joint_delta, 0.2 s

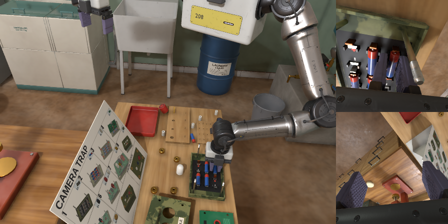R joints 68 59 -48 124 94 -115 62, 410 -300 472, 0 0 -100, 0 100 0, 94. L joints 27 42 -70 103 41 -76 85, 363 206 29, 0 0 -100, -44 90 0, 19. Torso joints 505. Base. Camera 1013 372 803, -67 -40 -63, -55 84 4

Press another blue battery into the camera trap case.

R500500500499500500500500 L504509506518507488502481 B500500500
